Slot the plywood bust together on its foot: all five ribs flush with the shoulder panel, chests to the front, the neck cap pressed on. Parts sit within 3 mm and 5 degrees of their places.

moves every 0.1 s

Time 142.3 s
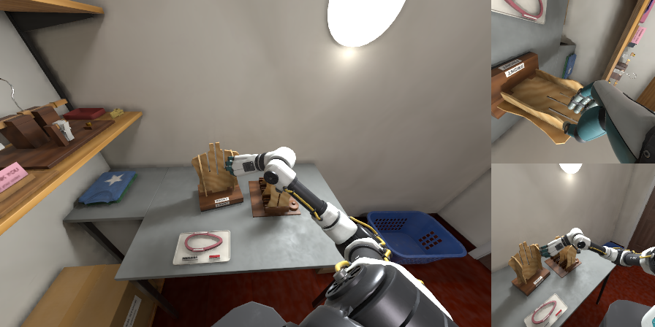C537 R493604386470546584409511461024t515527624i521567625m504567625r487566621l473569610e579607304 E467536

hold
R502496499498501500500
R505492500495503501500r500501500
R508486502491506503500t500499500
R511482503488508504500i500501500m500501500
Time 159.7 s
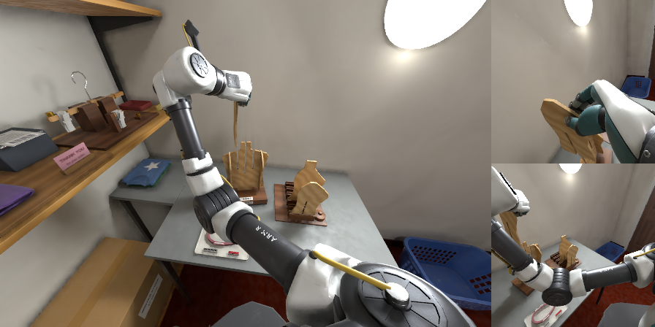C537 R494533393493556583598488516001t515538624i521554626m504553625r488551622l473551609e485581316 E467536

R500502497
R500505498
R500507499501501499500
R499509499
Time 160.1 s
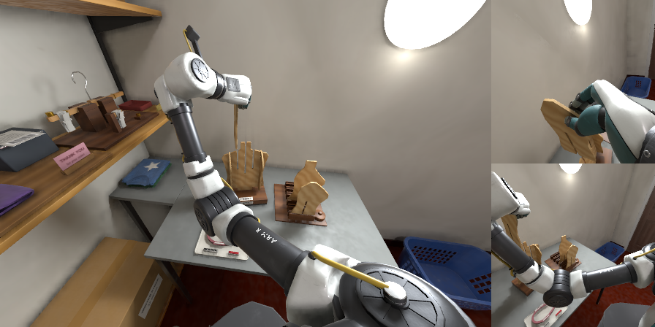C537 R494535393494555583598488516001t515538624i521554626m504553625r488551622l473551609e485583315 E467536

R499509499
R500509498501500500500
R501508498
R501508498501500499500
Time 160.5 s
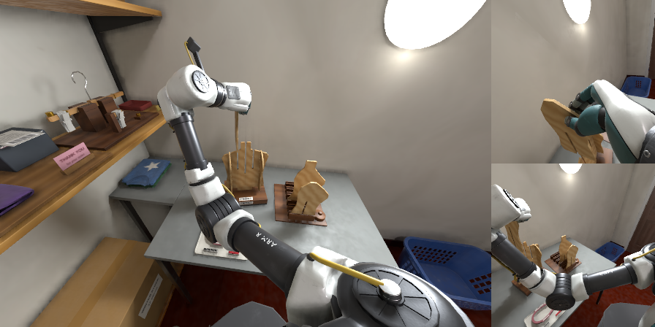C537 R494540393494555584598487515001t515538624i521554626m504553625r488551622l473551609e486587313 E467536

R500506499
R499504499
R499502498
hold
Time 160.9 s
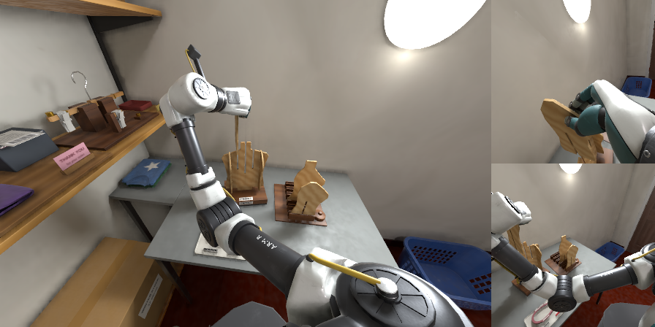C537 R494542393495554584598486515001t515538624i521554626m504553625r488551622l473551609e486590312 E467536

hold
hold
R499499499501501500500
R500500499
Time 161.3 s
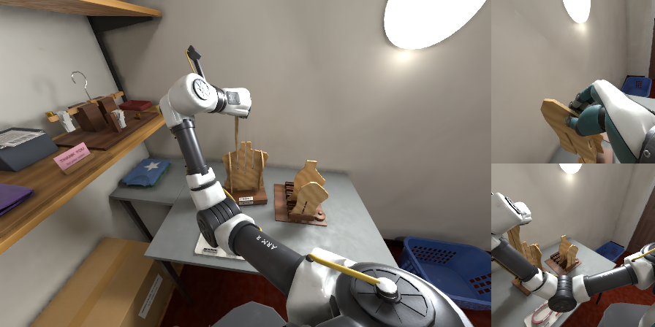C537 R494543393495554584598486515001t515538624i521554626m504553625r488551622l473551609e486590312 E467536

R500501499501501499500
R501501499
R500502499
R500503499
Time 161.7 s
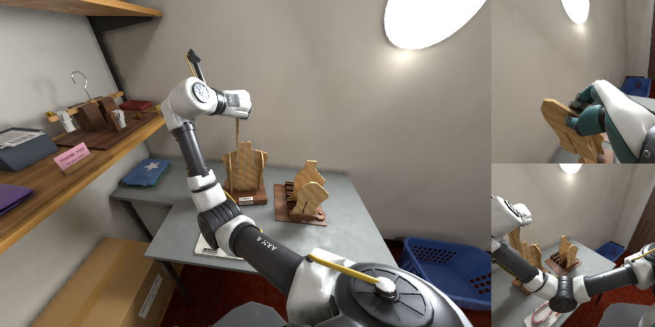C537 R495544394496553584598485514001t515538624i521554626m504553625r488551622l473551609e487591312 E467536

R500506498
R501508498
R500509498
R500509499
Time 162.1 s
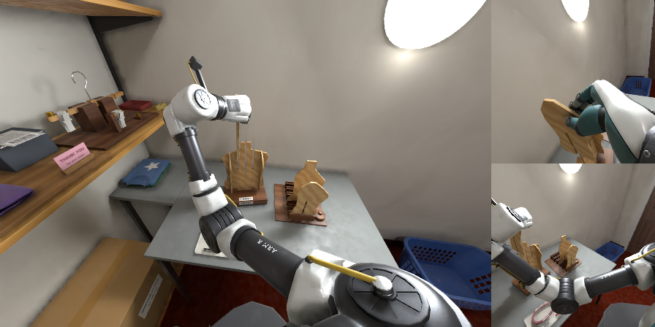C537 R495548394496553584598485514001t515538624i521554626m504553625r488551622l473551609e488594310 E467536

R500507499
R500505499
hold
R500499498
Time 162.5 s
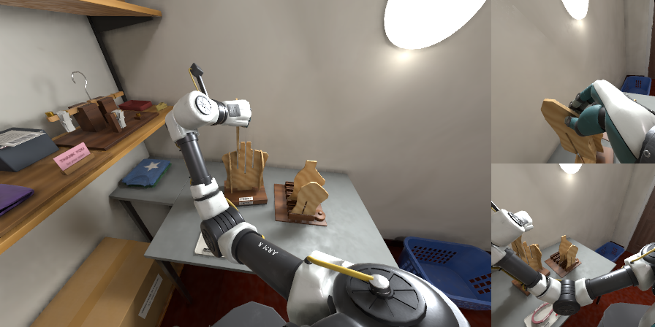C537 R495551394496553584598485514001t515538624i521554626m504553625r488551622l473551609e488596309 E467536

hold
hold
R499499497
R499501497
R499503497
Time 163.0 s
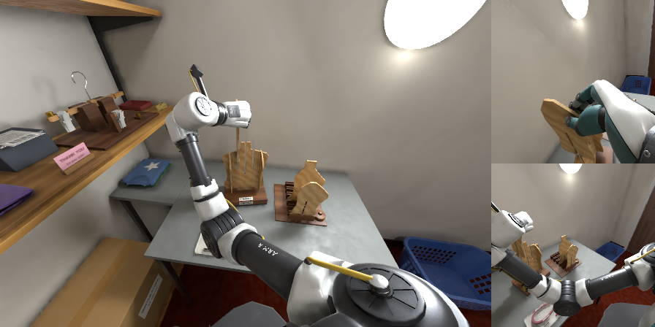C537 R495551394496553584598485514001t515538624i521554626m504553625r488551622l473551609e488597309 E467536

R499503497501499500500
R499502497
R499502498
R499504498
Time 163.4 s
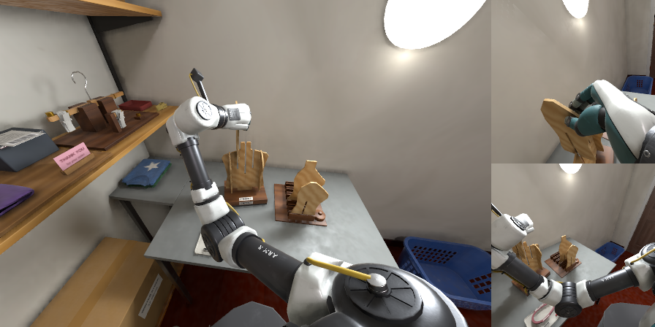C537 R495554393495553585598485515001t515538624i521554626m504553625r488551622l473551609e489598308 E467536

R499509498
R500514498
R500518498
R500518498
